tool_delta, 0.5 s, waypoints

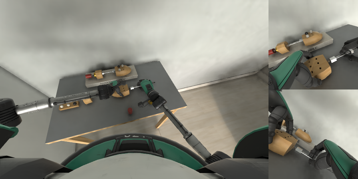R 40 561 404, -30 78 55, -27 -63 73, 3, tips 16 35 125, 24 53 125, 7 52 125, -10 43 56, -22 42 51. L -95 562 363, 36 93 9, 27 -1 -96, 76, tips 16 -4 125, 24 -94 126, 6 -95 125, -10 -43 56, -22 -42 51. Base. Head 0 54. Camera 1391, 0 83 55, 100 0 0

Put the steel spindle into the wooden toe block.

R508501500500502501497t500511497i498496498m499495498r500499500l500500500 L500500501500500500486t504454490i498524499m500523497r500501500l501500500
